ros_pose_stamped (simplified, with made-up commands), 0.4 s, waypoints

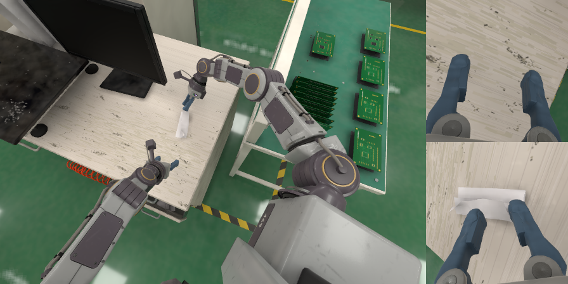R 517 -322 64, 19 65 -73, 64 -65 -41, 24. L 417 -81 87, 21 -50 -84, -93 -38 0, 53. Base. Camera 191 -46 682, 20 -30 -93, -83 -56 0
right_pose: {position: {x: 0.5169, y: -0.3218, z: 0.0635}, orientation: {x: -0.883, y: -0.294, z: -0.208, w: 0.301}}
right_gripper: {position: 0.0240}
left_pose: {position: {x: 0.4171, y: -0.0805, z: 0.0869}, orientation: {x: 0.795, y: -0.537, z: 0.235, w: 0.156}}
left_gripper: {position: 0.0530}
base: {forward: 0.0000, left: 0.0000, turn_left: 0.000}

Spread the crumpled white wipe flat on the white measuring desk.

right_pose: {position: {x: 0.5175, y: -0.3181, z: 0.0572}, orientation: {x: -0.884, y: -0.291, z: -0.210, w: 0.300}}
left_pose: {position: {x: 0.4170, y: -0.0805, z: 0.0867}, orientation: {x: 0.795, y: -0.537, z: 0.235, w: 0.156}}
left_gripper: {position: 0.0720}
base: {forward: 0.0000, left: 0.0001, turn_left: 0.000}
